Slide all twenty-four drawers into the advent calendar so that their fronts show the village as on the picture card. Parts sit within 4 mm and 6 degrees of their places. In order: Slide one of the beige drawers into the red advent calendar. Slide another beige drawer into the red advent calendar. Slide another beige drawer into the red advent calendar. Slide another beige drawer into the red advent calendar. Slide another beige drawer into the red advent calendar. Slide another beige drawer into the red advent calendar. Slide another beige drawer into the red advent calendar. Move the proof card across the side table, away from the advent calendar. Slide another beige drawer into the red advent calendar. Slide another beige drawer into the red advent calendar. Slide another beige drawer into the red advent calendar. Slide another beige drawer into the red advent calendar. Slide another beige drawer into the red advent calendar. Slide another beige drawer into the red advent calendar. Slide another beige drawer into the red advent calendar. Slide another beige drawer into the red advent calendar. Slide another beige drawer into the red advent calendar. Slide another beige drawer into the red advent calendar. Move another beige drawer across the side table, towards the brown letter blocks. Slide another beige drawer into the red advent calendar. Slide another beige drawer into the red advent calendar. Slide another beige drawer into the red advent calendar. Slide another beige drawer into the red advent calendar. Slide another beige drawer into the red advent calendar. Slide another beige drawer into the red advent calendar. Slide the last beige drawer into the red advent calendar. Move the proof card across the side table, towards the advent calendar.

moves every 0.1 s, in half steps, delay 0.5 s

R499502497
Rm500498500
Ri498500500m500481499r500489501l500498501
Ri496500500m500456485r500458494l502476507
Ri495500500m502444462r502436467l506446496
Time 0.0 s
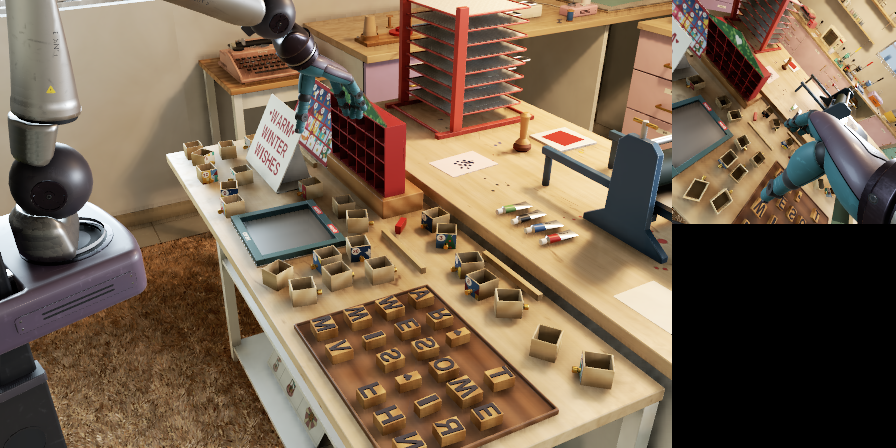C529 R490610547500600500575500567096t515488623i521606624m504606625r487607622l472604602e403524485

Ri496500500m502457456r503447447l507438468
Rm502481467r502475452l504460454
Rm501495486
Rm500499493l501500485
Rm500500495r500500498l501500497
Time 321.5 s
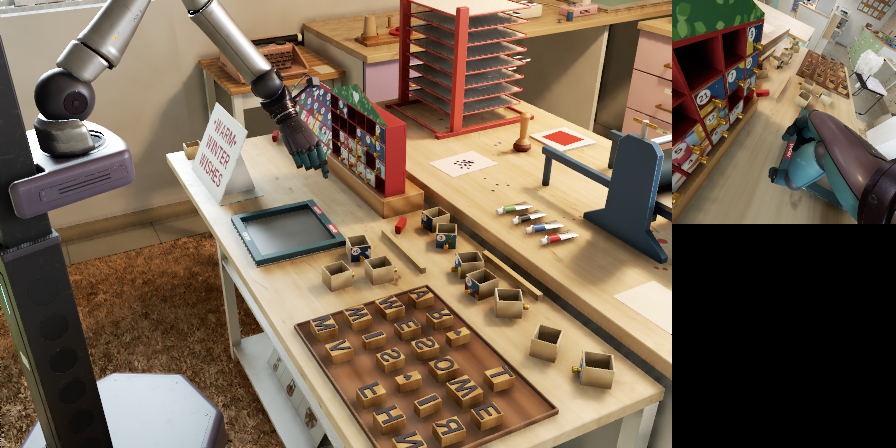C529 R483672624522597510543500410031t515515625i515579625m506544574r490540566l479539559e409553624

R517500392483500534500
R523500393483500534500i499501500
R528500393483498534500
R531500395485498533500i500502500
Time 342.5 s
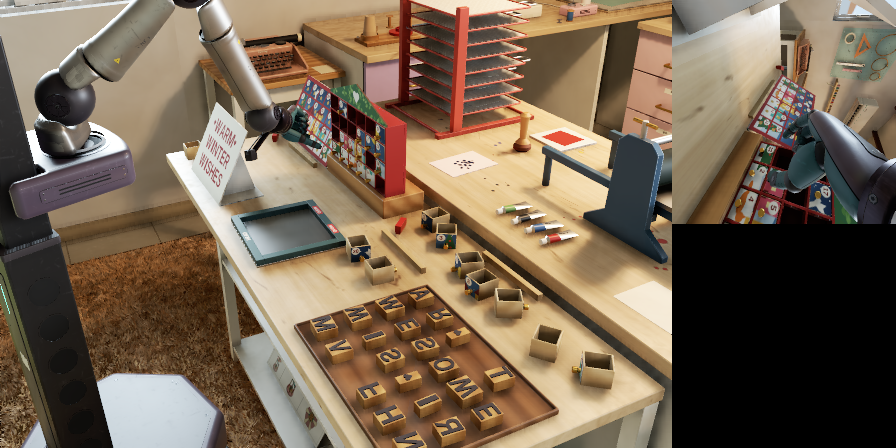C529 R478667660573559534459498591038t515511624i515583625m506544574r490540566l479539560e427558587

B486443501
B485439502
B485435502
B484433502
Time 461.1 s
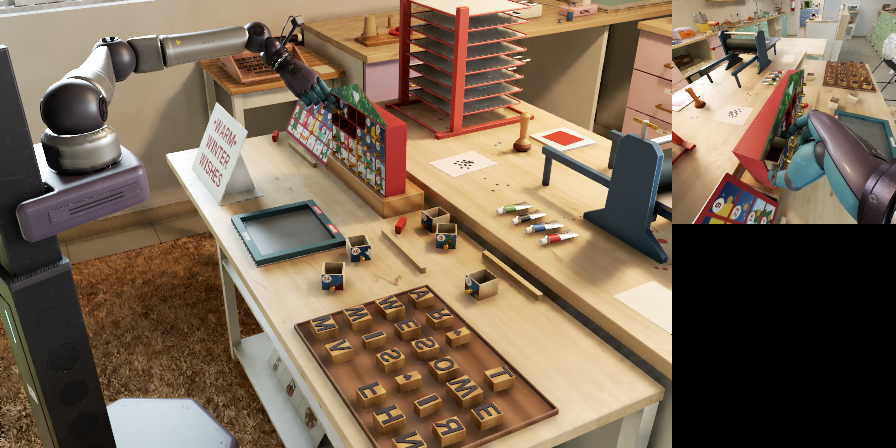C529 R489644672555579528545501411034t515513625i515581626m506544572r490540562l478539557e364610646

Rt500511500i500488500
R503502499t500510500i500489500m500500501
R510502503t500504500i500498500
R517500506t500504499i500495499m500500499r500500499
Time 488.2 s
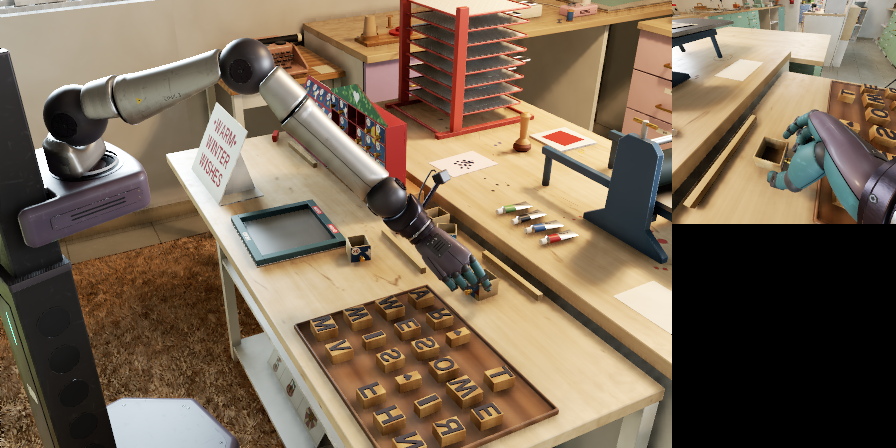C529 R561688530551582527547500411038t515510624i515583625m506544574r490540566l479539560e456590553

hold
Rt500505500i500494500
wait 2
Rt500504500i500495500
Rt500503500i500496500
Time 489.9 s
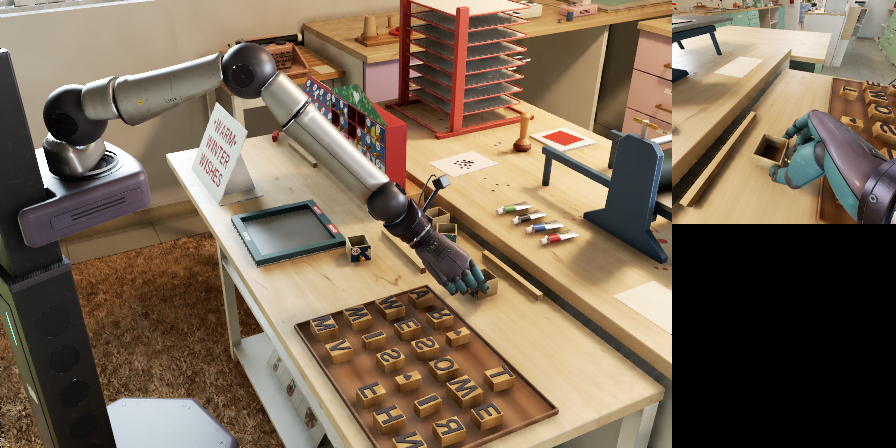C529 R561690530551582527546500411025t515518625i515574625m506544573r490540565l479539558e456591553

R493474501
R491458504m500500497r500501497l500501498
R487446509
R474442520m500500497r500501498l500501498
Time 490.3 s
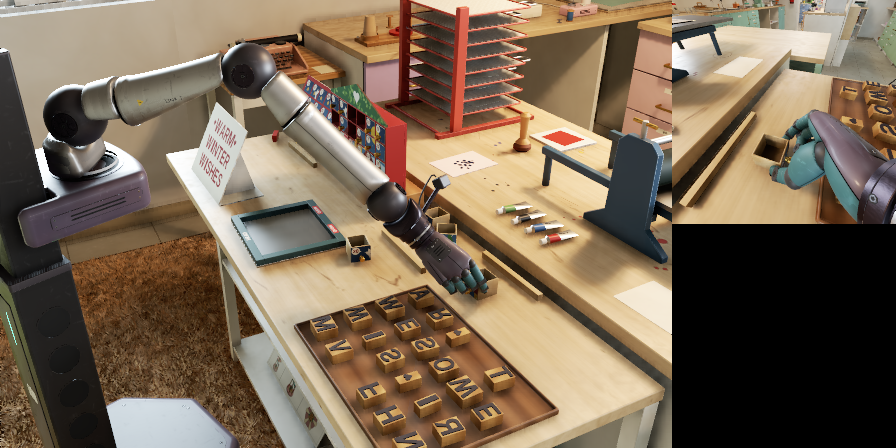C529 R561690530551582527546500411025t515519624i515573625m506544569r491540561l479540555e456591553

R462440535
R445442551
R432448562m500501499r500501499l500501499
R422456570
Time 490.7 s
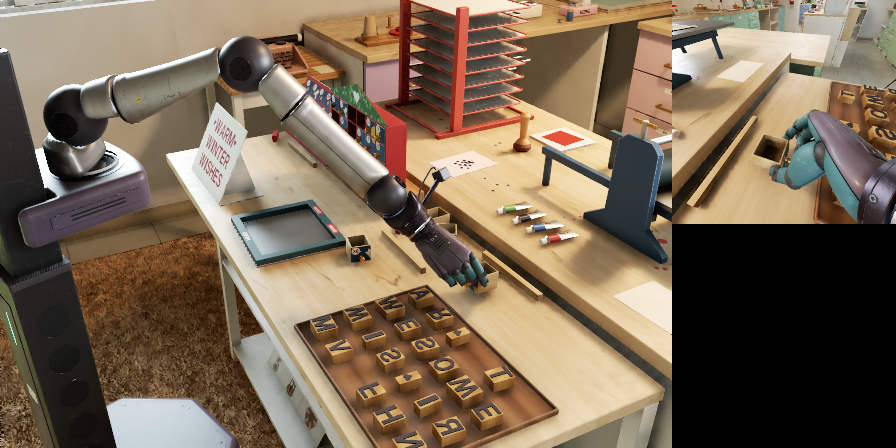C529 R560684531551582527546500411025t515519624i515573625m506544565r490541558l479541553e455586553

R417464575
R416472576
R418474577
R421474576500502500500
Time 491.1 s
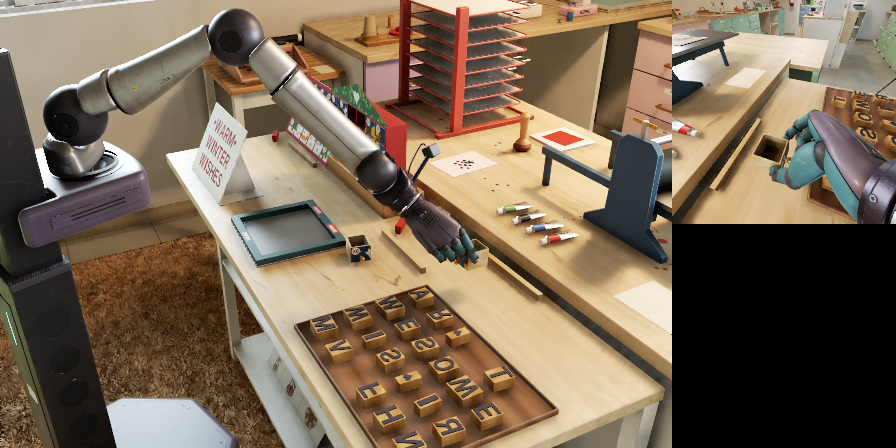C529 R553673538551582527546500411025t515519624i515573625m506544563r490541557l478541552e450574558

R423474576
R423476577
R422478579
R423480580
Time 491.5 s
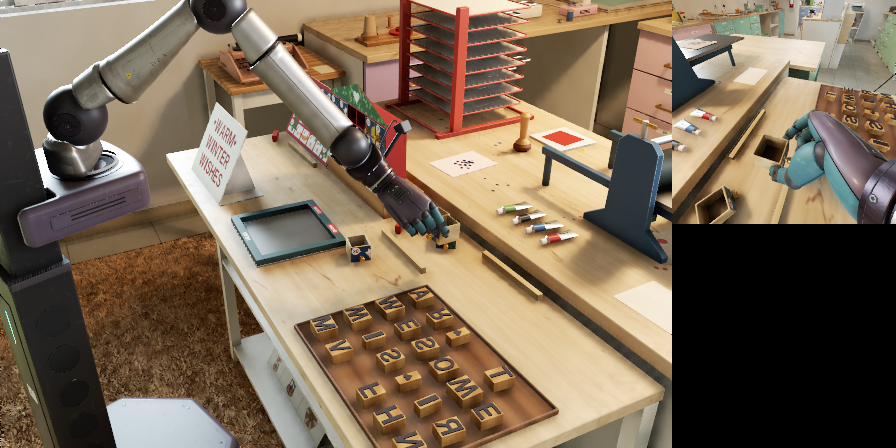C529 R540667551551582527546500411025t515519624i515573625m506545563r490542556l478542551e443562563

R426480579
R428482580
R431484584500502500500
R431488586
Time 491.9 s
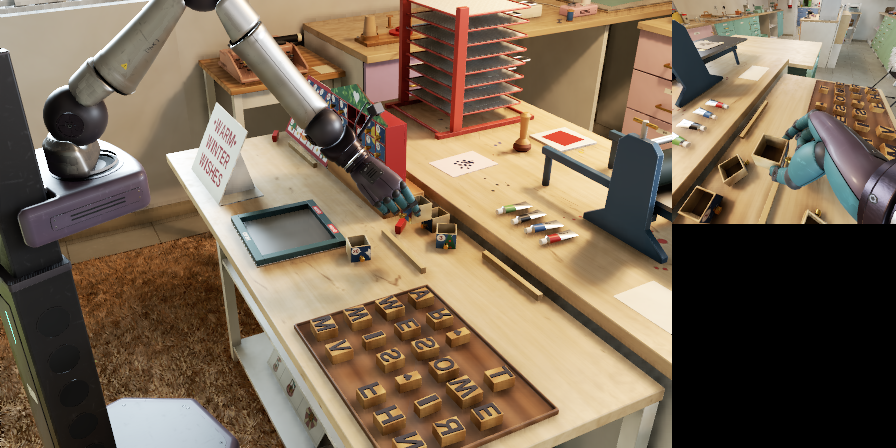C529 R528662565552581526546500411025t515519624i515573625m506545563r490542556l478542551e435554570

R435490588
R434492590t500512498r499501499
R436490591
R437494593
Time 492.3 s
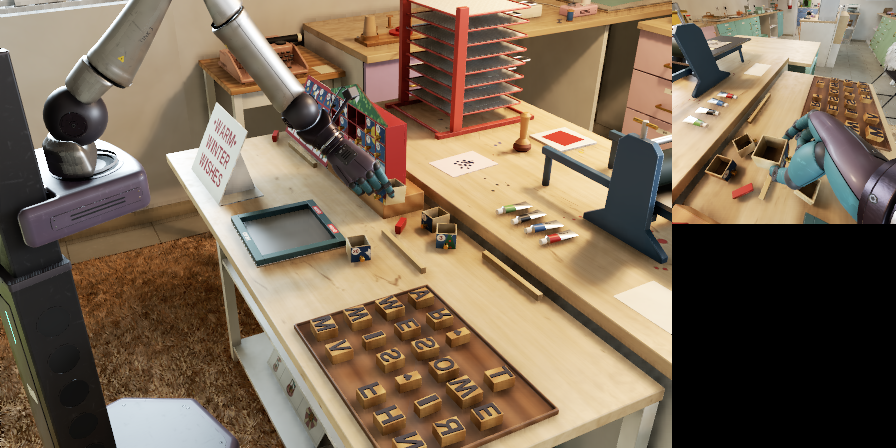C529 R516659579552581526545500411025t515519624i515573625m506545563r490542556l478542551e428548576

R439496593500502500500
R441496594
R443496594501502498500
R446496594
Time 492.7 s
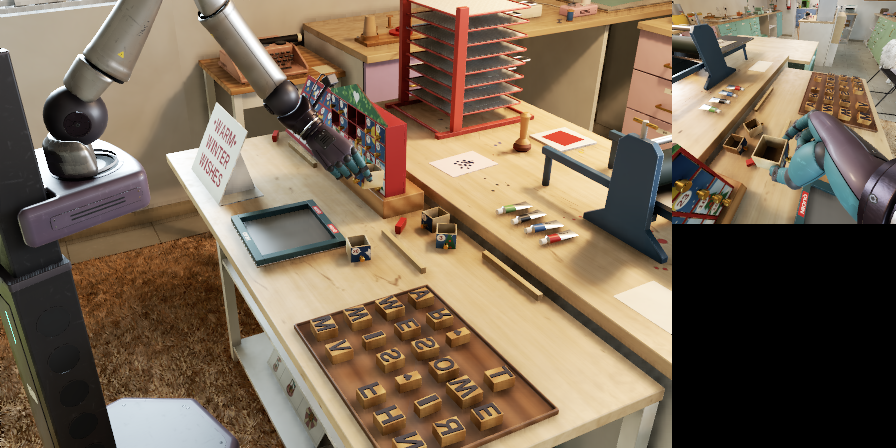C529 R505657594552581526545500411025t515519624i515573625m506545563r490543556l478542551e423545582

R450500594
R456500595500502500500
R463500595
R472500591
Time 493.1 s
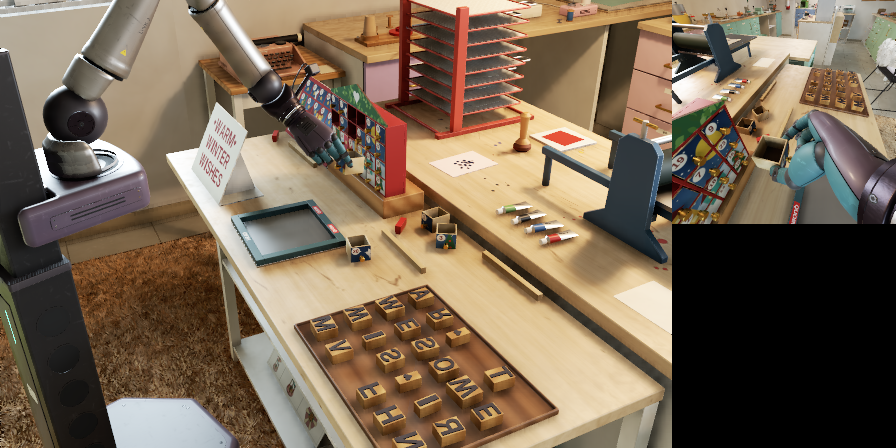C529 R496656610553581525544499410025t514519624i515573626m506545563r490543556l478542551e419545588

R479500586
R489502575
R500500565503500499500
R516500553
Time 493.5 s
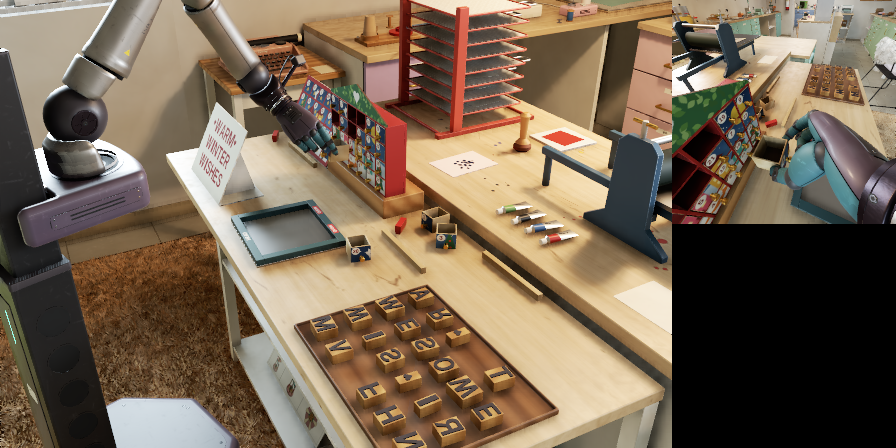C529 R488655627553581525543499410025t514519624i515573626m506545563r490543556l478542551e418547595

R527498539
R531500527
R528500516
R519500507
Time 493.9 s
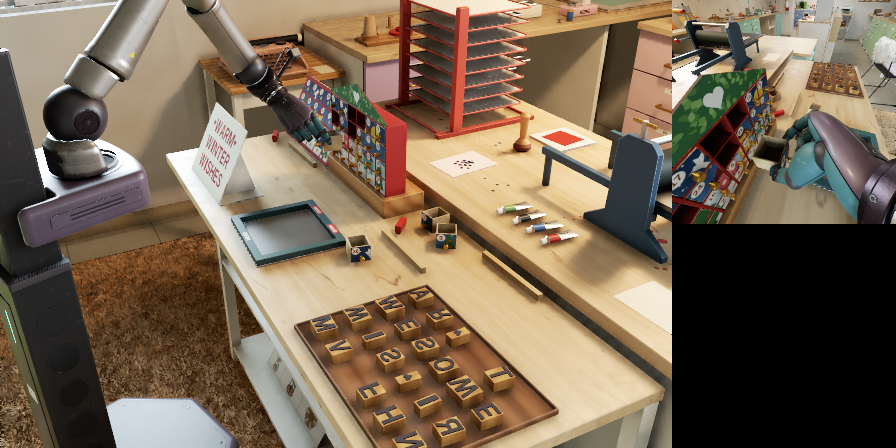C529 R486655641553581525543499410025t514519624i515573626m506545563r490543556l478542551e418551601

hold
hold
hold
hold
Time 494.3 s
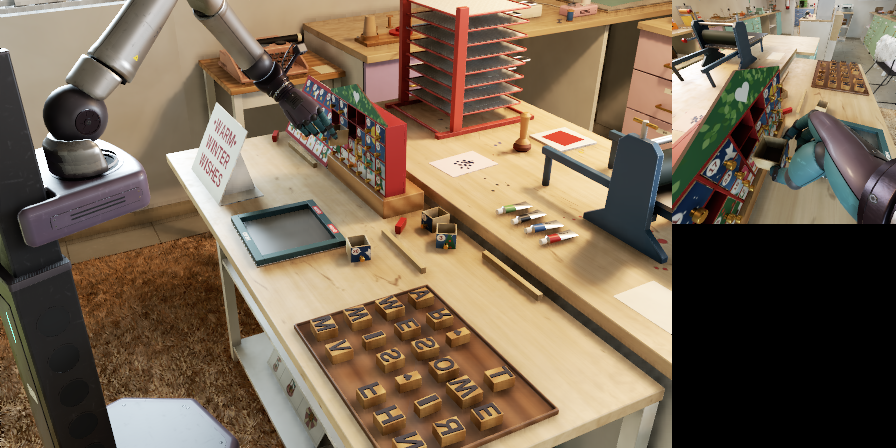C529 R491655647553581525543500410025t514519624i515573626m506545563r490543556l478542551e420555603

hold
R502502496
R503502495
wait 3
R502500496500502496500
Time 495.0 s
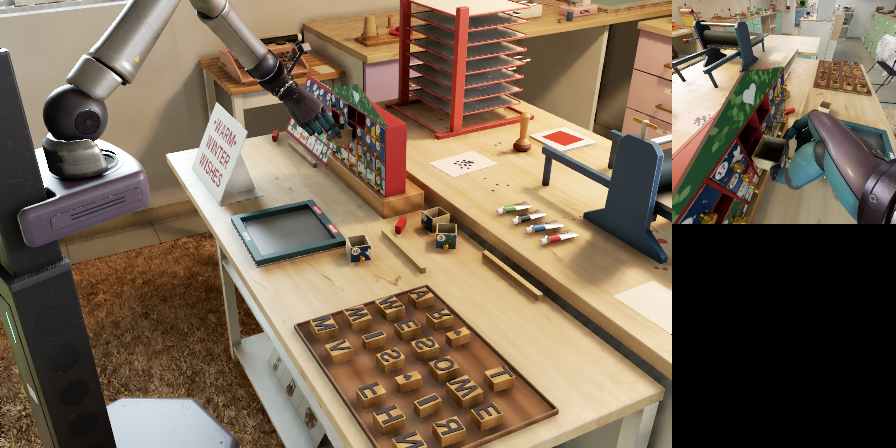C529 R492655647553581525543500410025t514519624i515573626m506545563r490543556l478542551e421555603

R502500496502502492500
R502500496504502488500
R501502498506502488500
R501502498506502488500
R501502498505502489500
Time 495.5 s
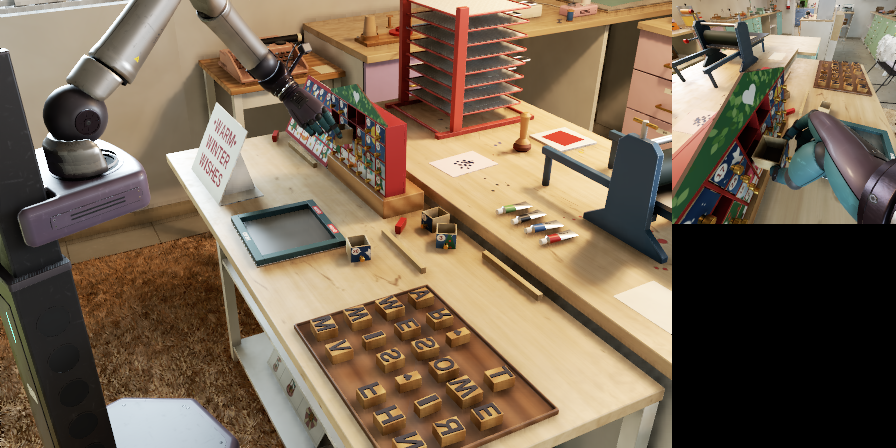C529 R492655647553581525543500410025t514519624i515573626m506545563r490543556l478542551e421555603

hold
hold
hold
hold
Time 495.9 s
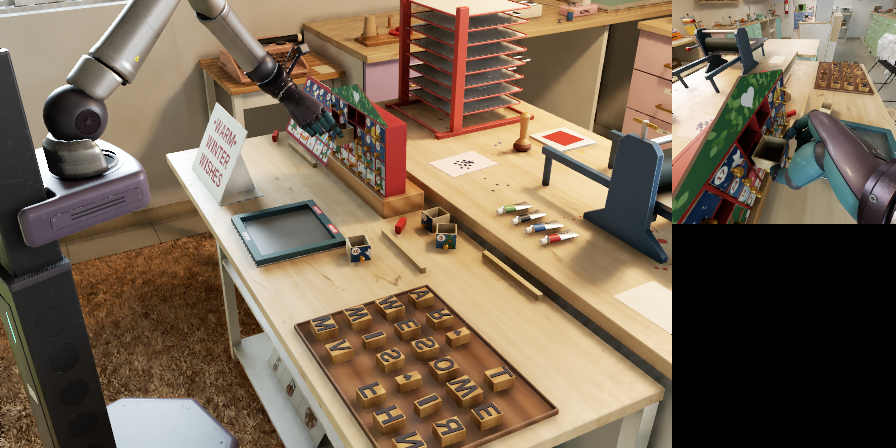C529 R493654647559577526541499409025t514519624i515573626m506545563r490543556l478542551e420556605

R501500498499500502500
R502498501495500504500
hold
hold
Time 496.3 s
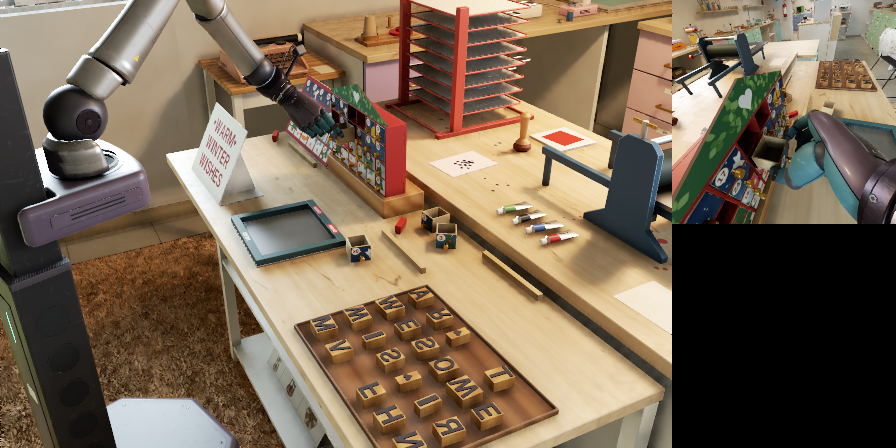C529 R493654647562574527541499409025t514519624i515573626m506545563r490543556l478542551e420556606

hold
hold
R502500496501500503500
R503498499502500505500
R504498500
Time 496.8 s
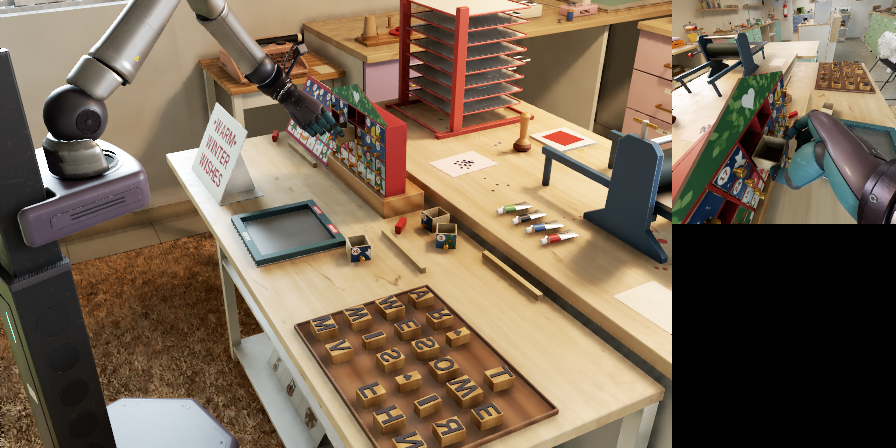C529 R493654647560576525541498409025t514519624i515573626m506545563r490543556l478542551e420556606

R504500500
R509502500
R511502501
R514502503
R518500505
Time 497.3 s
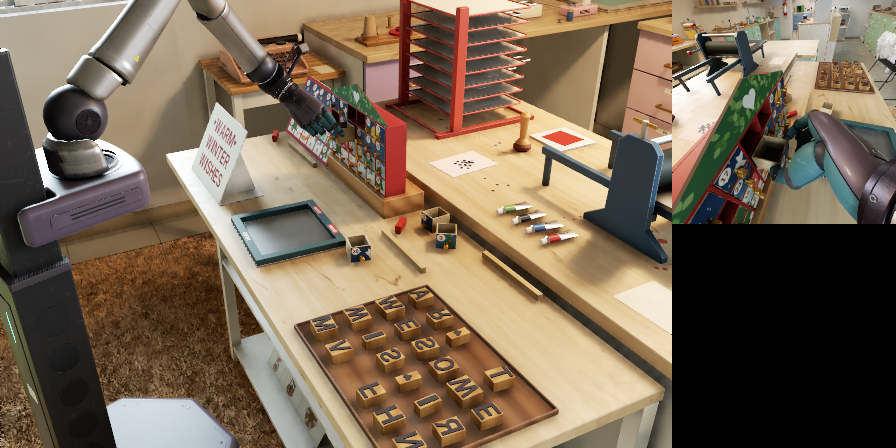C529 R494654647559577526541499409025t514519624i515573626m506545563r490543556l478542551e420556605

R520502506
R521502506
R520502506
R517502506
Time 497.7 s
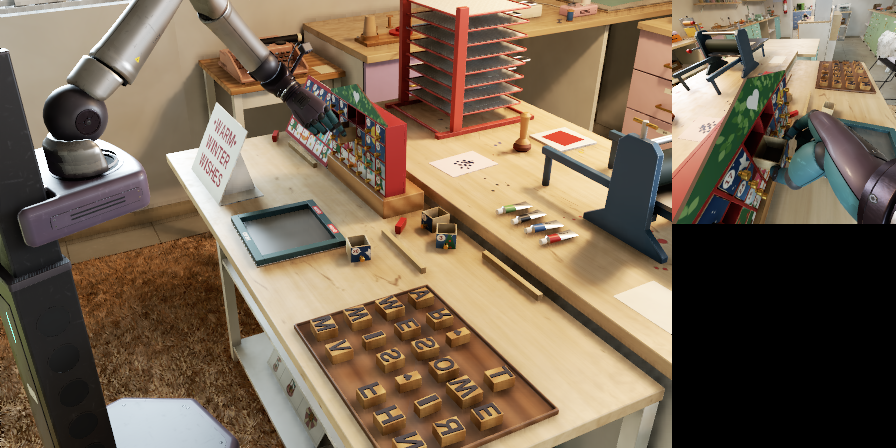C529 R495654648558577526541500409025t514519624i515573626m506545563r490543556l478542551e421557605

R513500505
hold
hold
R499502497
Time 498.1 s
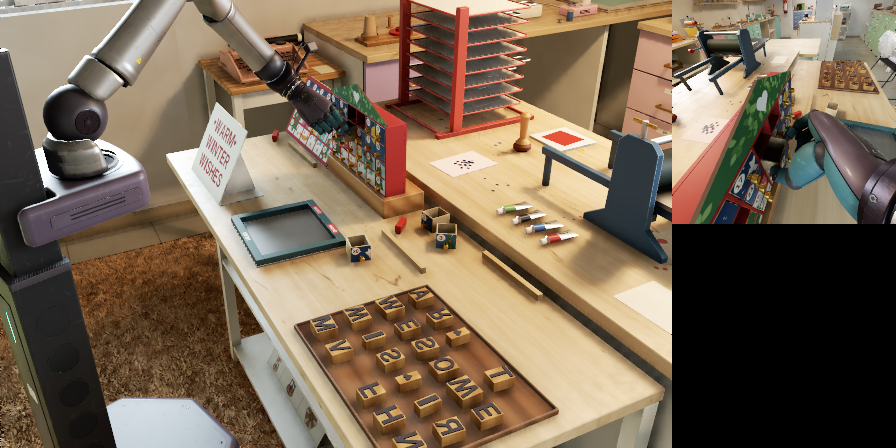C529 R499654649558577526541500409025t514518624i515572625m506545563r490543556l478542551e423559605

hold
hold
Rt501506499i501494499
Rt499500500i500499500
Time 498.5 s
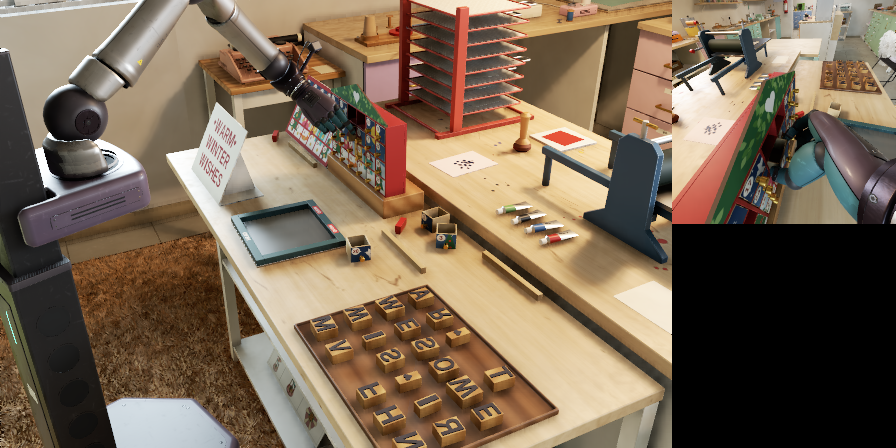C529 R500654650558577526541500409025t514518624i515572625m506545563r490543556l478542551e423560606

Rt500498500i500502500
Rt500496500i500504500
Rt501494500i500508500m500499503r500499502l500499501
Rm500499507r500498506l501498505
Rt501499500i500504500m500498507r500499504l500499503
Rm500499507r501497504l501498506
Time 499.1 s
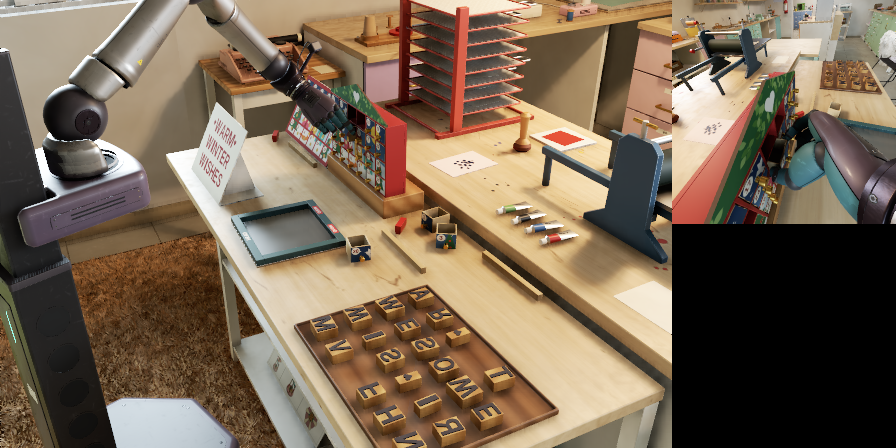C529 R500654650558577526541500409027t514517624i515573626m506545563r490543556l478542551e423560606

R494502495m500500505r500499505
R482504491
R473504486l500500502
R469504486m500500501r500500502
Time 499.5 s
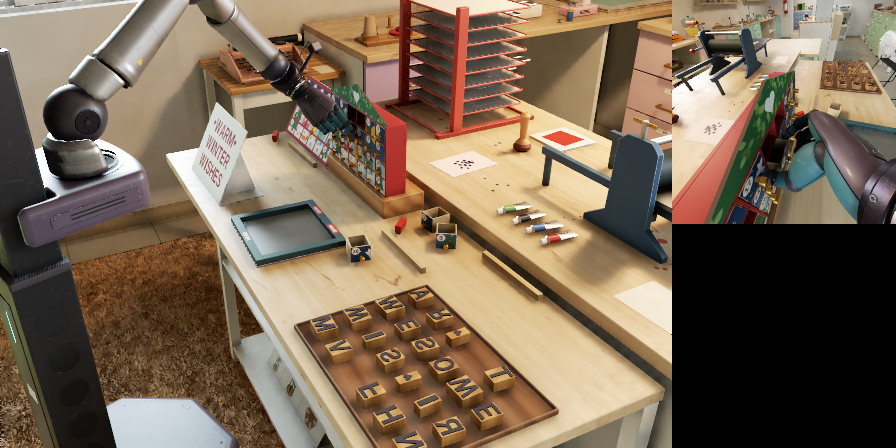C529 R500654650558577526541500409036t514512624i515581626m506543569r490541560l478540554e423560606

R475504487r500500501l500500501
R484504492
hold
hold
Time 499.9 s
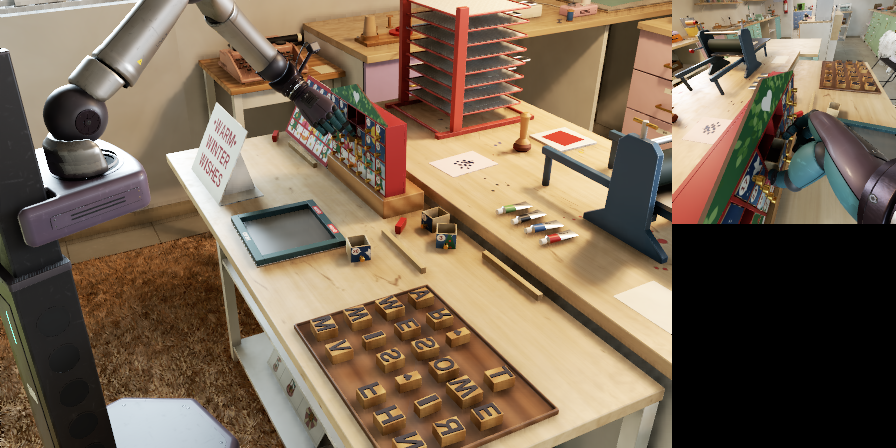C529 R498654649558577526541500409034t515513624i515581626m506543573r490540565l479539558e422559606

Rt500502500i500498500
R497500496t501507499i501493499m500500499r500501499l500500499
Rt500502500i500498500m500501500r500501500l501500500
Rt500506500i500494500m500500499r500500499l500500499
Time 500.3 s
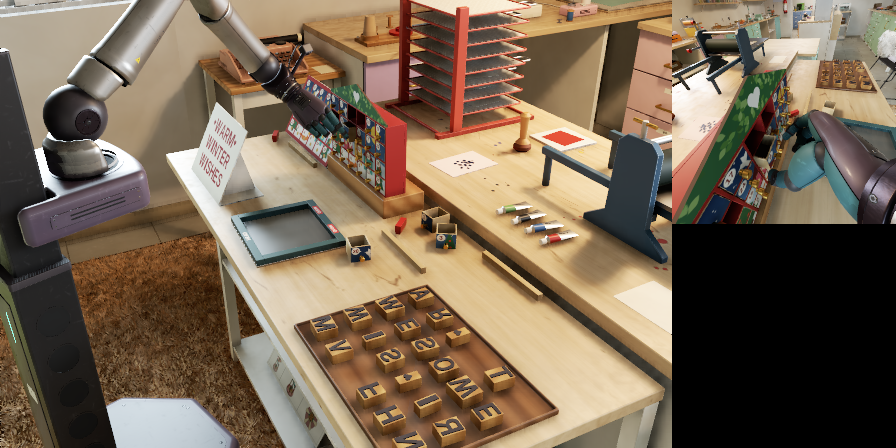C529 R495655648558577526541500409034t515513624i515581626m506543574r490540566l479539559e421557605

Rt500499500i500501500m500500501r500500501l500500501
Rt500510500i500488500
R500500500t500511500i500488500
R502500501
Rt500503500
Rt500503500
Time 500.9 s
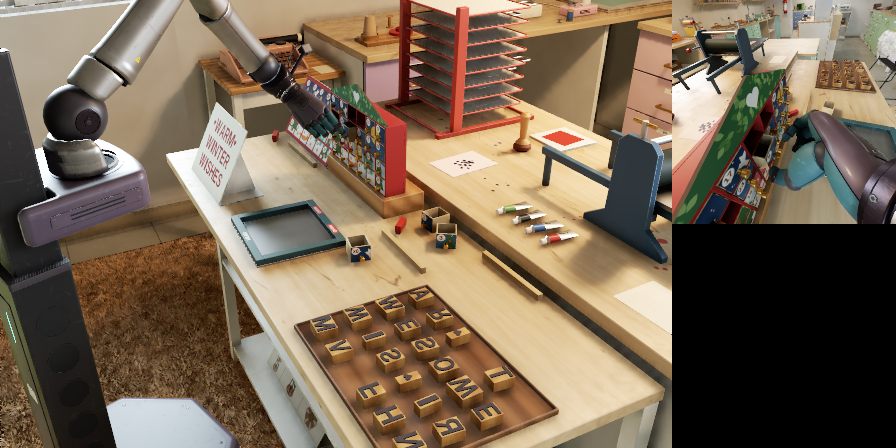C529 R495655648558577526541500409026t515518624i515575625m506544573r490540565l479539559e421557605

Rt500501499i501496499
Rt500506499i501492498m500500498r500500498l501500498
Rt500501500i500498500m499500500r501500500l501500500
R504502497t500504499i500497499m500500499r500500499l500500499
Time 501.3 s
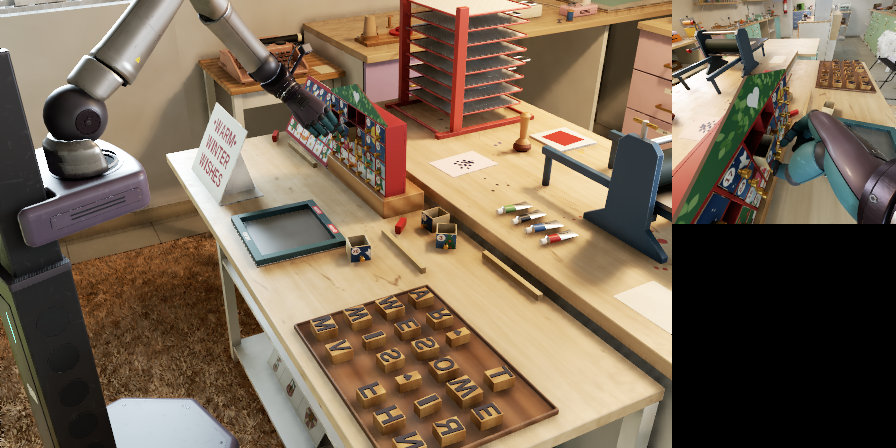C529 R495654648558577526541500409010t515528624i515564626m506543574r490540566l478539560e421557605

R509502500t500499501i499505501m500500501r500500501l500500501
R514500503
R517500506
R518500509
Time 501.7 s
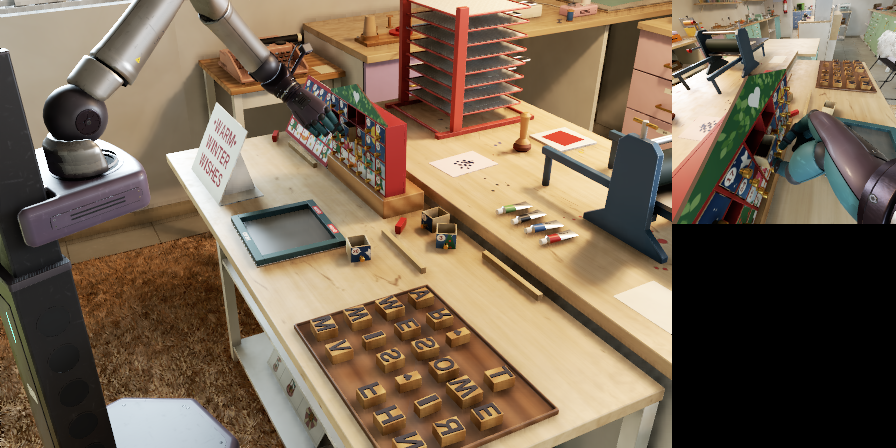C529 R495654648558577526541500409003t515532623i516558624m506543573r490540565l479539559e421557605

R518502509
R519502507
R515500505
R510500503
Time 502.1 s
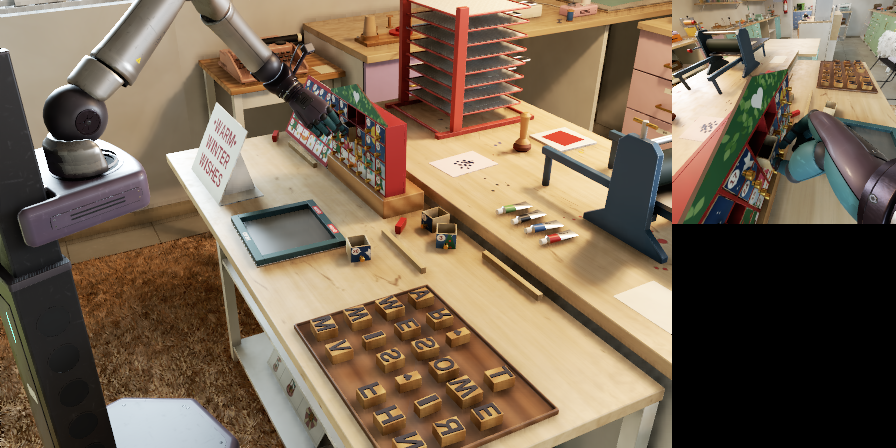C529 R497654649558577526541500409007t515531624i515562625m506543574r490540566l479539560e422558605

hold
R501502498
hold
hold
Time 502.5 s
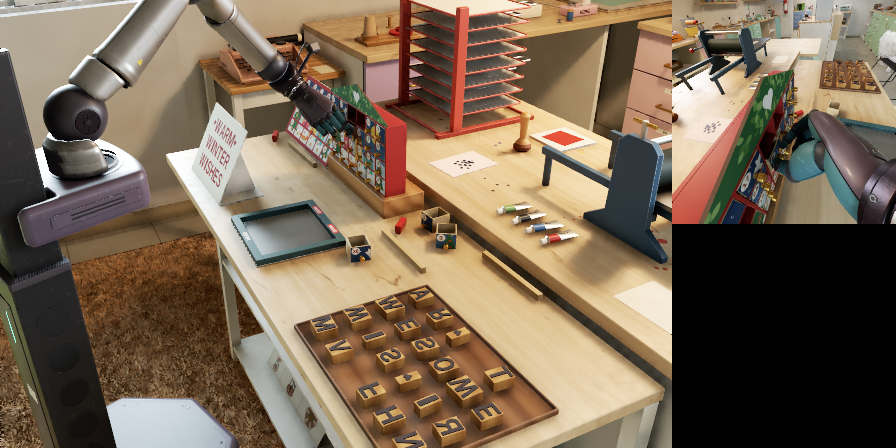C529 R500654651558577526541500409007t515531624i515562625m506543574r490540566l479539560e423560606

R488498492
R476494486t500497500i500504500
R465492476500496500500
R461490467500492500500t500495500i500506500
R465494453499484502500t500494500i500506500
R475498443499478502500t500494500i500505500
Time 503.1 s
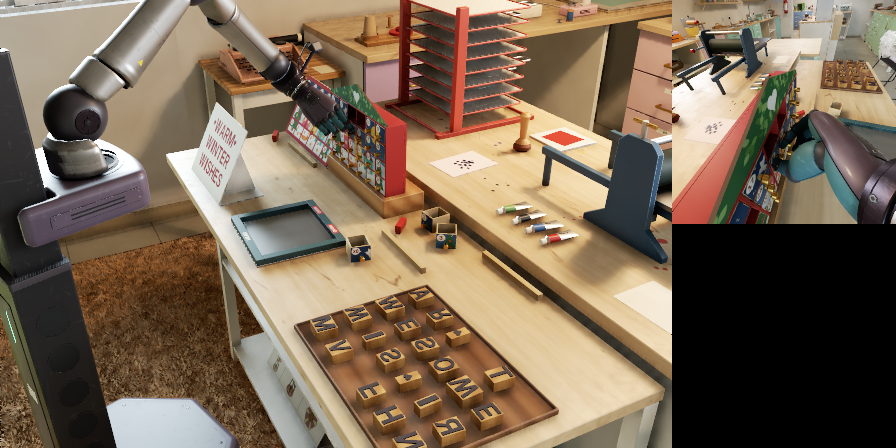C529 R500654651558577526541500409007t515531624i515562625m506543574r490540566l479539560e424560606

R486504430499470502500t500493500i500507500
R496510419499464502500
R505518411499460502500t500494500i499506500
R511522407498458504500t500495500i499505500
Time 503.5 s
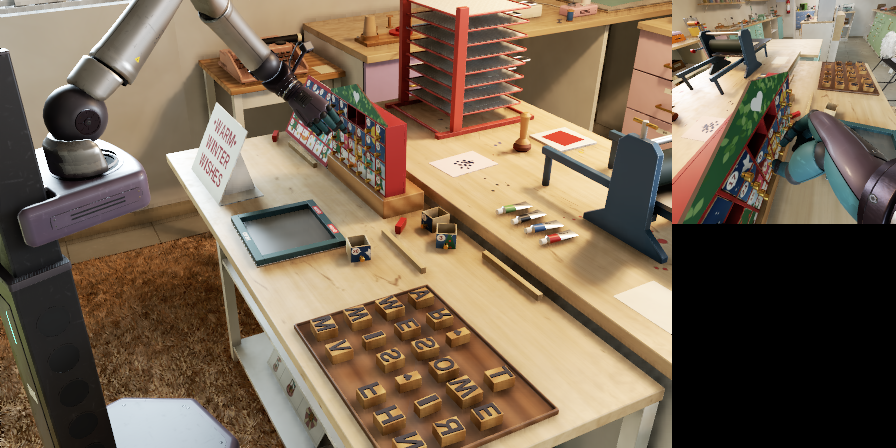C529 R494653646557577528545500411014t515526624i515568625m506543574r490540566l479539560e420554603

R515526404498458504500t500495500i500504500
R516526403498458504500t500495500i500504500
R517526401499458502500
R519526400497458501500t500497500i500503500
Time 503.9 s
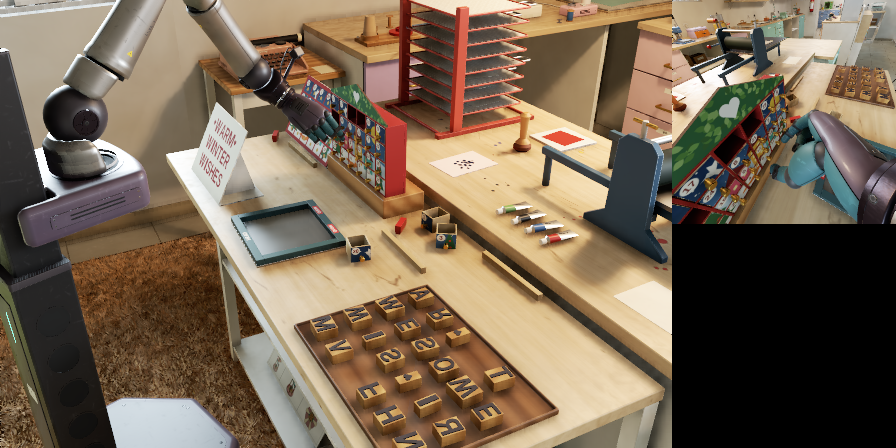C529 R493654634550578538561499421025t515519624i515575625m506543574r490540566l479539560e418547594

R521528401496456503500
R519528404496456503500t500498500i500502500
R519526406499456502500
R517524410499456502500i500501500
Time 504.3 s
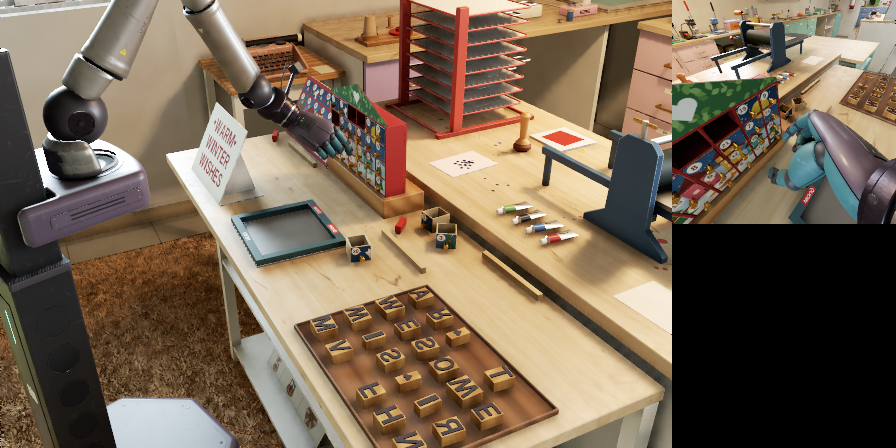C529 R495658619538579548579500438033t515514624i515580625m506543574r490540566l479539560e421544583

R517524410500456500500i500501500
R519522409498456499500
R522522408498456499500
R525520412498458499500t500499500
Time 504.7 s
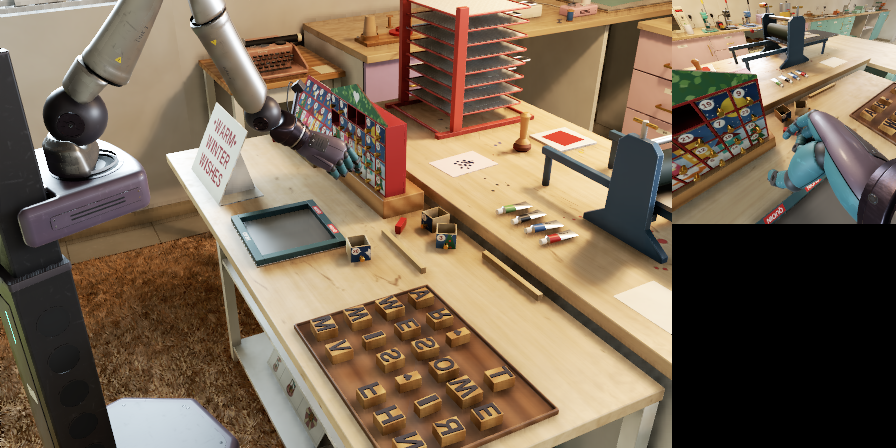C529 R498662603524580555592500460036t515512624i515582625m506543574r490540566l479539560e429546562

R523518415498462499500
R523516420497464496500
R523518424497468496500e427680313
R521520428499472497500
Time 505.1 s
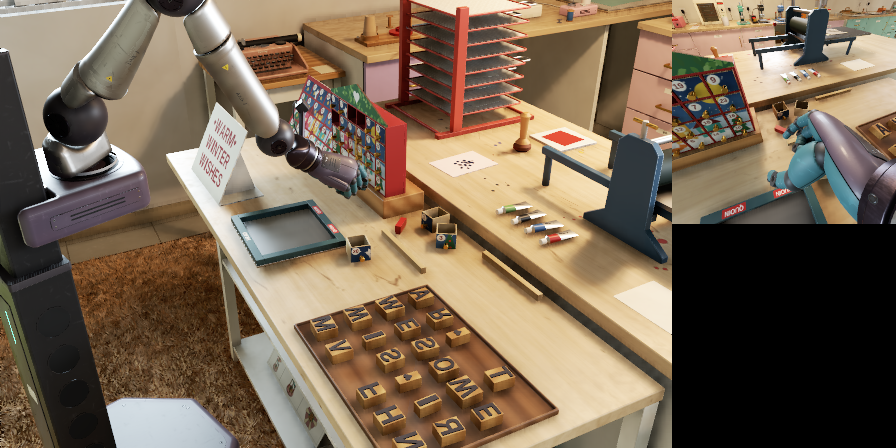C529 R500666588508581558599501484037t515511624i515583625m506543574r490540566l479539560e431555532

R516548438501476498500
R514532451501480498500
R507538468501484498500
R504542479500490500500
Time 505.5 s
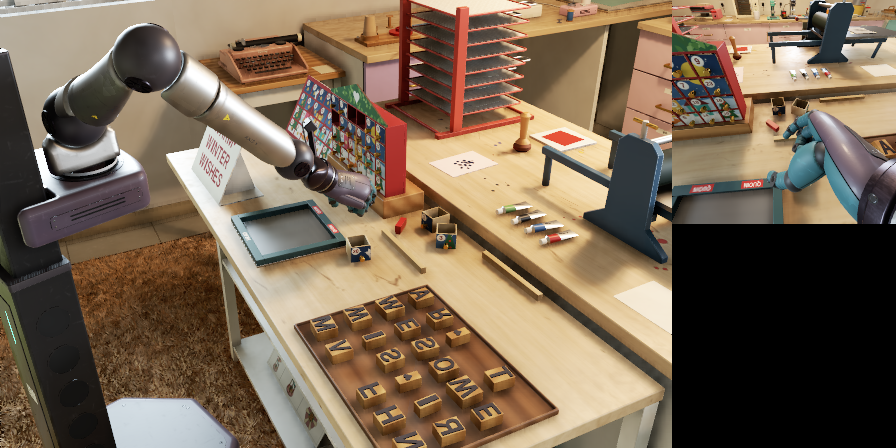C529 R503667575496582557600501506038t515510624i515583625m506543574r490540566l479539560e422578496

R504540488
R503534495
R501522498
hold
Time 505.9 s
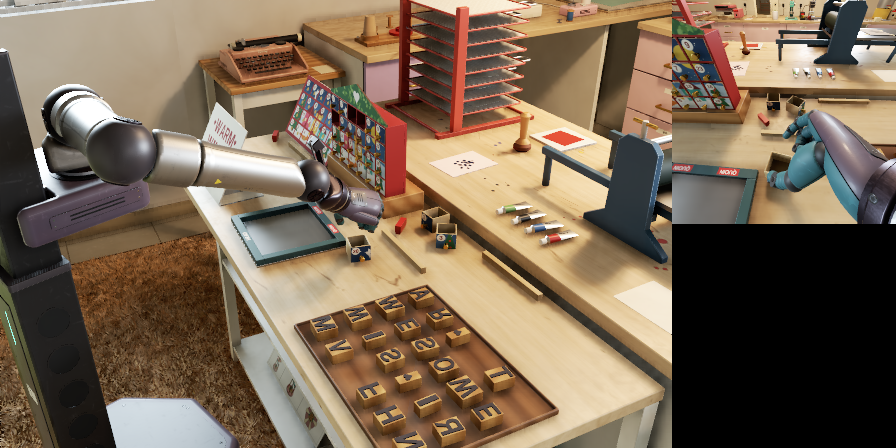C529 R505675566489582556598500519038t515510624i515583625m506543574r490540566l479539560e416604484

hold
hold
hold
hold
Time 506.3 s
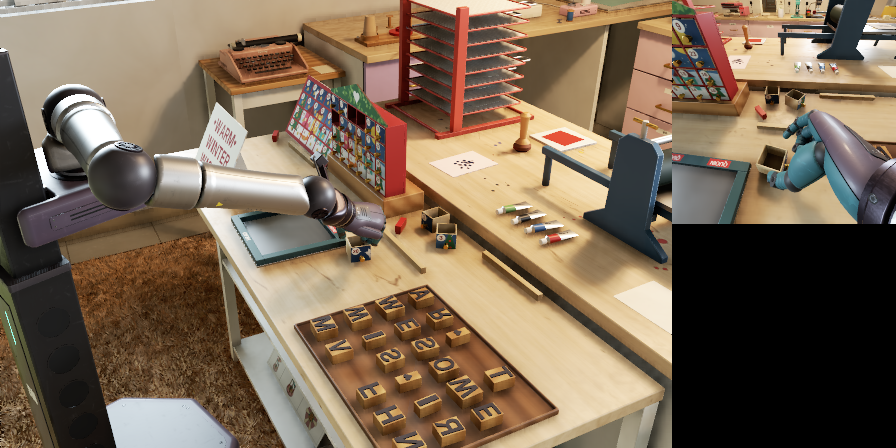C529 R506680564488582556598501521038t515510624i515583625m506543574r490540566l479539560e416611484

R499502502
R498502504
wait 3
R497514501
R495526502499498497500
R495538502
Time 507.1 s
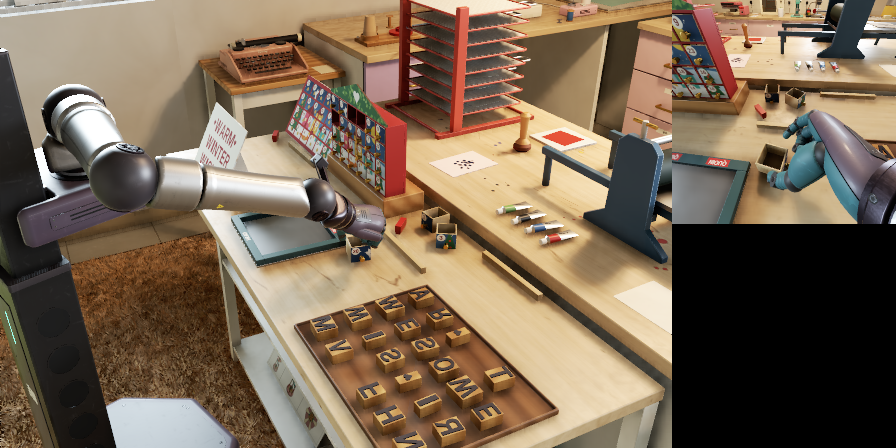C529 R506681564488582556598500521038t515510624i515583625m506543574r490540566l479539560e416611484

R495540502
R496536503
R497528501e500508500
R497518501
